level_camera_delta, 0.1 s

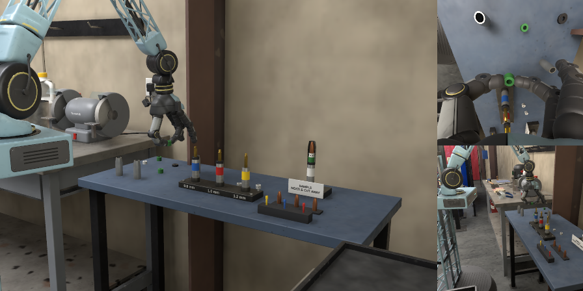R -168 319 1553, 6 100 8, 62 -10 78, 14, tips 0 -22 157, 30 95 176, 0 16 160, -30 95 176. Camera 449, 0 20 98, 100 0 0

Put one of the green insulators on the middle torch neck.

R542478466501500498486t500504498i500500500m500492497r500500500
